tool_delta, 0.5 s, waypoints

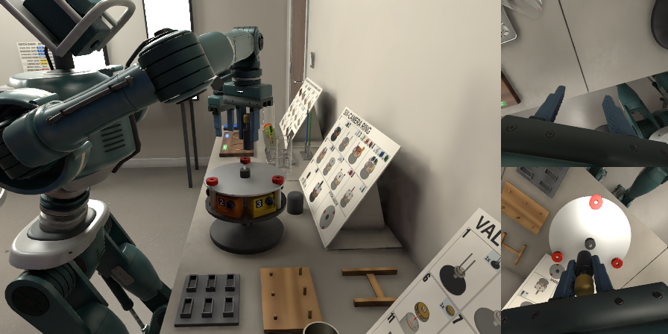R -10 229 774, 0 100 0, -77 0 64, 25. L -93 308 1103, 0 100 0, -49 0 -87, 62. Base. Camera 505, -1 37 93, 100 2 0

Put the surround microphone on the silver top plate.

R500515506500500495490 L500500500 B500500500
